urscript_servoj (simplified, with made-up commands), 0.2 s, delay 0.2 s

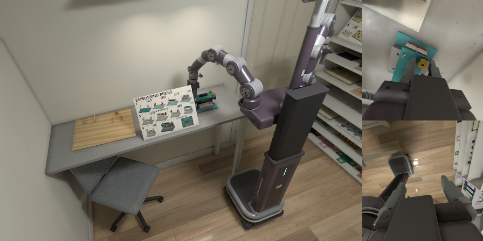R joints 59 -1 22 105 0 55 -59, 229 -469 329, 0 -1 -100, 0 -100 1, 94. L joints 22 50 17 70 -1 43 83, 519 372 118, 0 1 -100, 97 25 0, 35. Torso joints 901. Base. Camera -843 909 1094, 73 -23 -65, -34 -94 -5
right: servoj([1.0302, -0.0240, 0.3828, 1.8245, -0.0029, 0.9536, -1.0298])
right: rq_move(1)
left: servoj([0.3773, 0.8734, 0.2942, 1.2251, -0.0099, 0.7418, 1.4564])
left: rq_move(160)
set_torso([0.901])
set_base([0.000, 0.000, 0.0000])

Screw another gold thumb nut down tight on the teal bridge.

left: servoj([0.3792, 0.8676, 0.3038, 1.2247, -0.0052, 0.7327, 2.2587])
set_base([0.000, 0.000, 0.0001])
